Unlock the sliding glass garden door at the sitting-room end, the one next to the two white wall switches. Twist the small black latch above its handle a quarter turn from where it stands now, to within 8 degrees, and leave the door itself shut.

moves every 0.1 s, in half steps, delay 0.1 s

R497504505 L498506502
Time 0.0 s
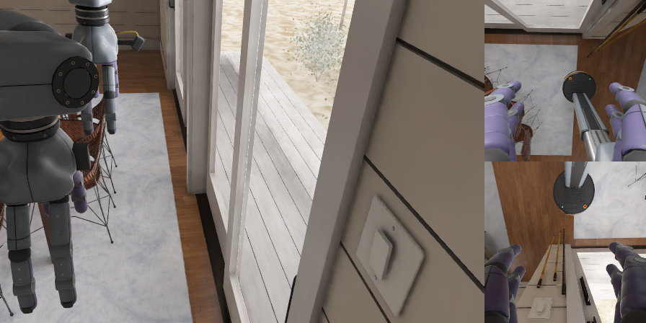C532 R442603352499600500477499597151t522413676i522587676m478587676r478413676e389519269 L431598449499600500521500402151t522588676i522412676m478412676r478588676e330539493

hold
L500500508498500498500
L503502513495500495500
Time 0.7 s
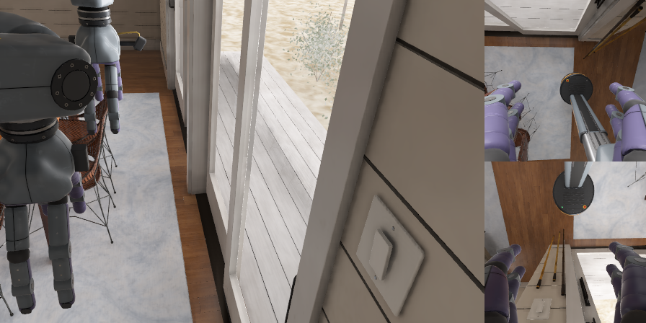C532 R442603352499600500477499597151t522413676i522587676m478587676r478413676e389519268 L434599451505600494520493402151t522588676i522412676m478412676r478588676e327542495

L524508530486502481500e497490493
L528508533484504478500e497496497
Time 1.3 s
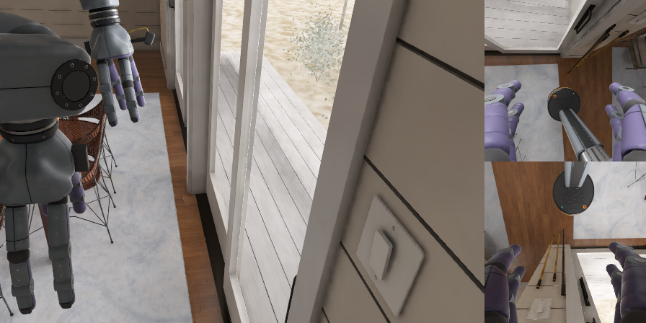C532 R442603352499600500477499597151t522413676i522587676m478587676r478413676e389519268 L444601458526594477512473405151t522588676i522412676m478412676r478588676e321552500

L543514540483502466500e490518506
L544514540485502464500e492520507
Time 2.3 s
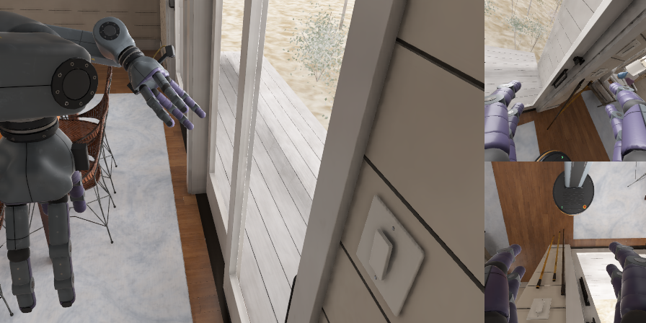C532 R442603353499600500477499597151t522413676i522587676m478587676r478413676e389519269 L477611470576548457481453414151t522588676i522412676m478412676r478588676e319585509

L549540482498496471500
L546540475500494473500e545572508
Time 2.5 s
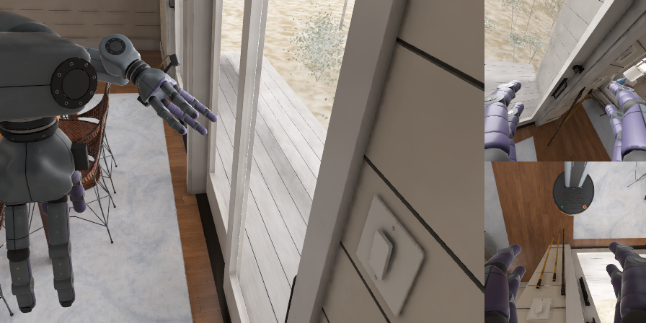C532 R442603352499600500477499597151t522413676i522587676m478587676r478413676e389519269 L484615469582539458477455414151t522588676i522412676m478412676r478588676e323592511

L544542469504494474500e546560504
L541544460507494477500
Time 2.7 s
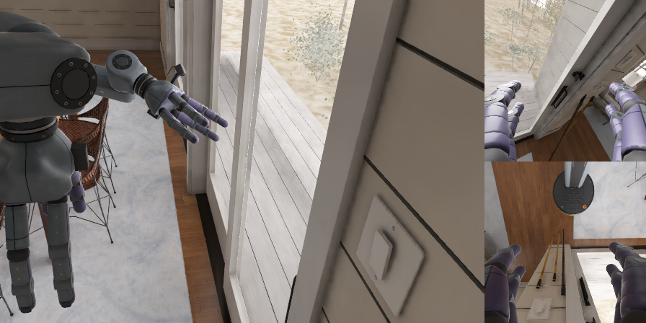C532 R442603352499600500477499597151t522413676i522587676m478587676r478413676e389519269 L489617467585533459475457413151t522588676i522412676m478412676r478588676e325596511

L541548452509494477500e562554497
L539536451509494477500
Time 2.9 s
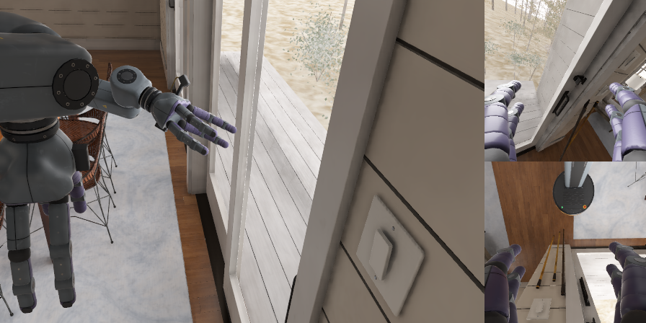C532 R442603353499600500477500597151t522413676i522587676m478587676r478413676e389519269 L496622460589525463474463411151t522588676i522412676m478412676r478588676e332605510

L534522454511494480500
L531522450512496482500e569514494
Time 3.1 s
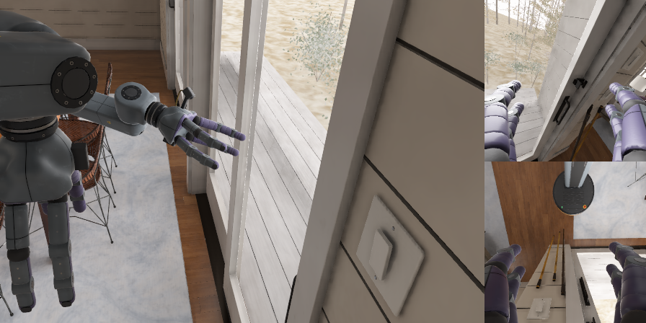C532 R442603352499600500477499597151t522413676i522587676m478587676r478413676e389519269 L501623456591521465473468409151t522588676i522412676m478412676r478588676e335609510

L530516447512498482500
L523538452513496488500
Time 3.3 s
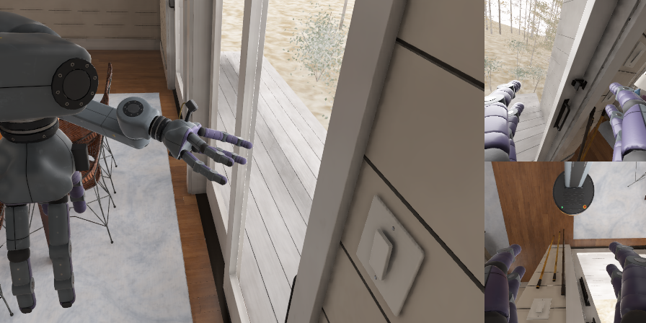C532 R442603352499600500477499597151t522413676i522587676m478587676r478413676e389519269 L505628447593518468473474407151t522588676i522412676m478412676r478588676e343615508

L520522447513498486500
L516524452513498488500
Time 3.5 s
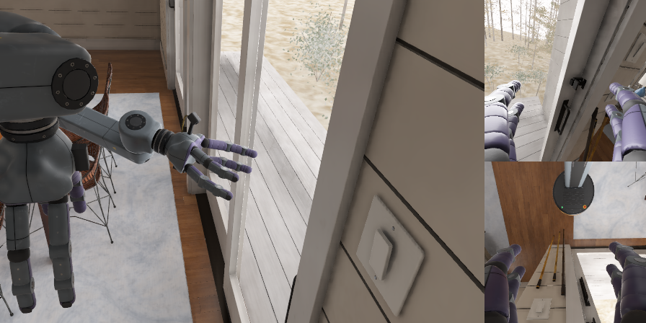C532 R442603353499600500477500597151t522413676i522587676m478587676r478413676e389519269 L508630441594515470473481406151t522588676i522412676m478412676r478588676e348616507

L514524456510498492500e568490488
L510518461510500494500
